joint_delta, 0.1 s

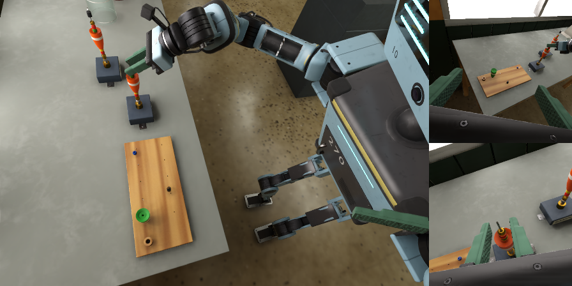R joints 102 56 -51 101 -134 77 44, 668 -373 215, 80 -10 -59, -12 -99 0, 28. L joints 123 51 -32 130 -94 90 44, 423 177 415, 74 -50 -44, -56 -83 -1, 110. Torso joints 379. Base. Camera 633 117 680, -25 -42 -87, -96 25 15

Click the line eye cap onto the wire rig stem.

R499502501505500502502500
